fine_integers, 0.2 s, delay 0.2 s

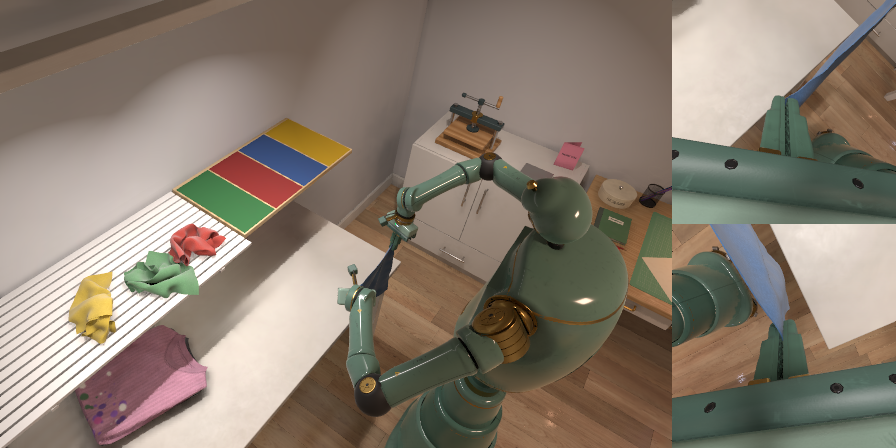R 464 -124 1089, 4 14 -99, 97 -25 0, 2. L 458 135 1084, 39 -54 -75, -81 -58 0, 2. Base. Camera 43 965 2302, 37 -61 -70, -81 -58 8
46419,-12362,108851,-24159,-18635,-1723,192,45769,13512,108376,23699,-12200,9038,153,0,0,0

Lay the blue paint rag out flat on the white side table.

46325,-12354,105002,-24142,-18662,-1728,0,45736,13495,104465,23694,-12212,9038,233,-27,-2,0
